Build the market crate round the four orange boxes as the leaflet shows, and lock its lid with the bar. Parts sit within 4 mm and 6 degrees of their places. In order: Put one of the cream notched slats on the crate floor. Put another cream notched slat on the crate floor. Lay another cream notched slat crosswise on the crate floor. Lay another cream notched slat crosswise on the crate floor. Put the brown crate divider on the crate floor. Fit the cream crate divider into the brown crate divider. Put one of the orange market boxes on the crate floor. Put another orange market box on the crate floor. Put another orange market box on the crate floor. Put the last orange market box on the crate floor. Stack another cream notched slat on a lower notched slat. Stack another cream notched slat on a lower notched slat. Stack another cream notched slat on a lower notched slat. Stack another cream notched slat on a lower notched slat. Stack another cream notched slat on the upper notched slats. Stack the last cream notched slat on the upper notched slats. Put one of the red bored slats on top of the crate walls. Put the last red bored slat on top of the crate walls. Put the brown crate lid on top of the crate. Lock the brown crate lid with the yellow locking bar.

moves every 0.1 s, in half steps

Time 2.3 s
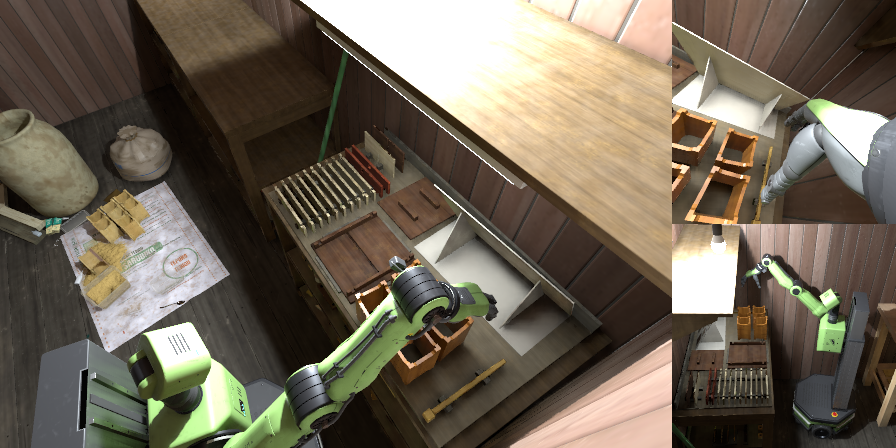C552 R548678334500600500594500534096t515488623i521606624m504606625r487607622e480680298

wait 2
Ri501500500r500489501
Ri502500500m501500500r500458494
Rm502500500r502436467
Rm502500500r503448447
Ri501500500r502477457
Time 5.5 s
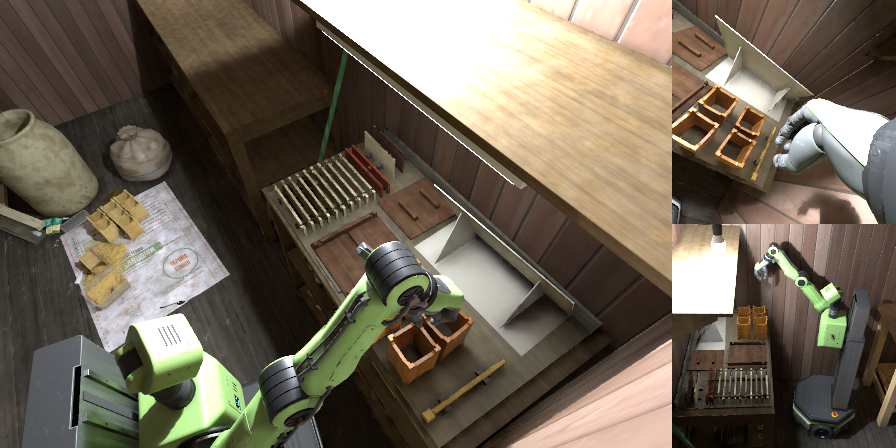C552 R531660326490598483588517544014t515532624i524561625m506561626r490540566e472660296

R500446500498500501500e500454500
R500452500e499454498
R503452500e499452498
R503450500e500454500
R501448502e500454500
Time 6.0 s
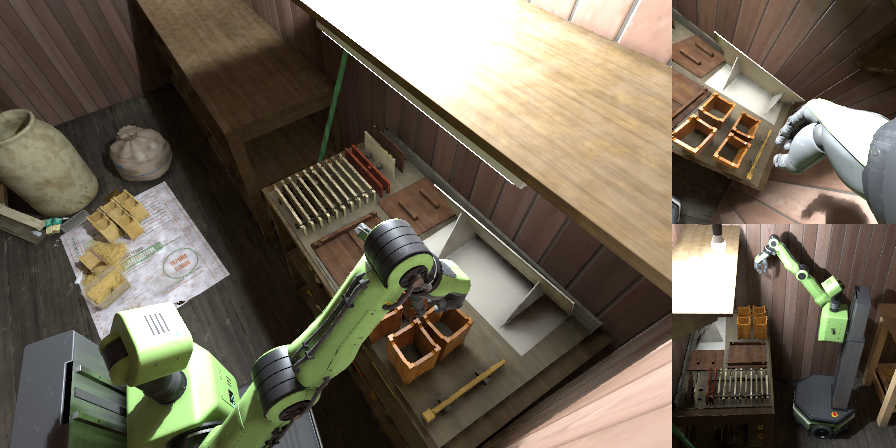C552 R531648326490598483588517544014t515532624i524561625m506561626r490540566e472648296

R501450502e500452500
R501450502e497452500
R501450502e499452498
R501450502e500454500
R503452500e500454500
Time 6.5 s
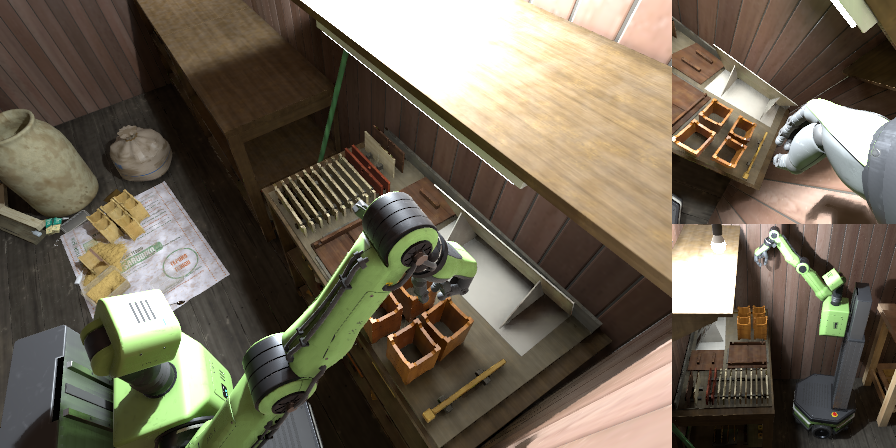C552 R531635326490598483588517544014t515532624i524561625m506561626r490540566e472635296

R503452500e499452498
R503450500e499452498
R501448502e500452500
R501448502e500454500
R501450502e500454500
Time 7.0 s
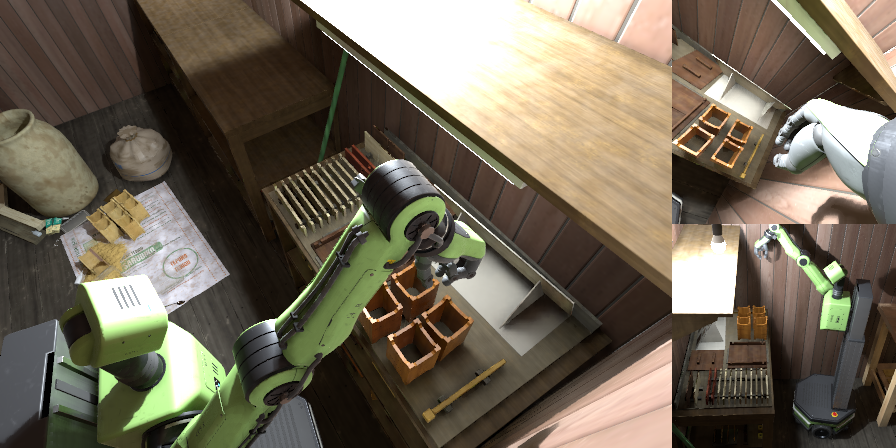C552 R531623326490598483588517544014t515532624i524561625m506561626r490540566e472623296

R501452502e497452500
R501452502e497452500
R501452502e499452498
R501454502e496450498
R501462502e481440494
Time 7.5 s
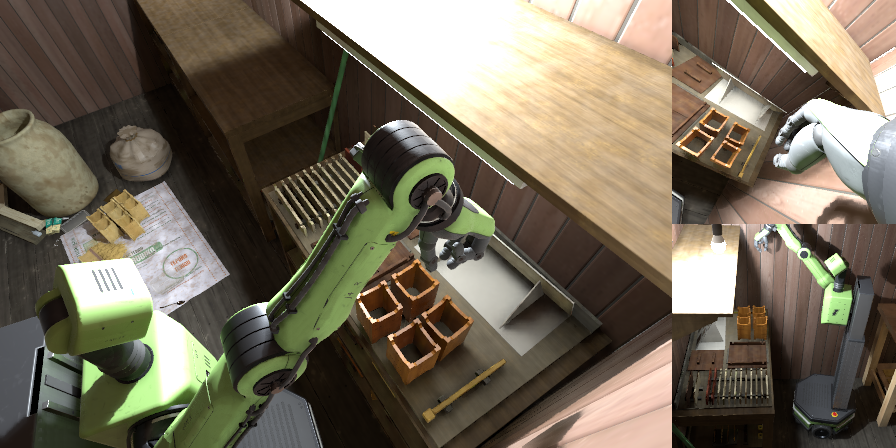C552 R531611326489598483588517544014t515532624i524561625m506561626r490540566e472610296

R500472500e484452495
R499484498e493476497
Re500494500
hold
hold
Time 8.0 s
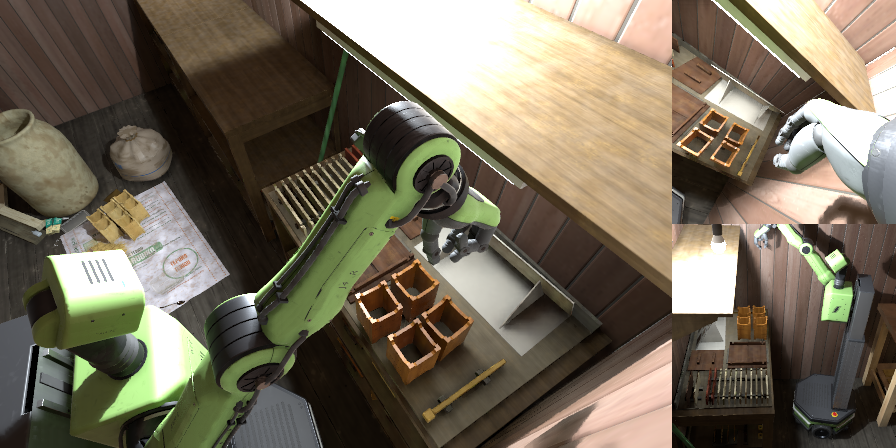C552 R531607326489598482588518544014t515532624i524561625m506561626r490540566e470604296

hold
hold
B500500504
B501500510
B501500517
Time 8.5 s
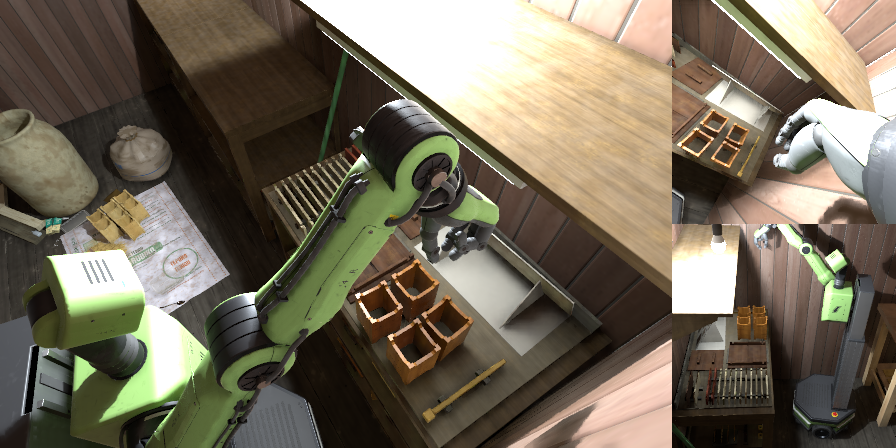C552 R531607327489598482588518545014t515532624i524561625m506561626r490540566e470604297

R500500503 B502500524
B502500531
R498500504 B503500537
B503500543
B503500549
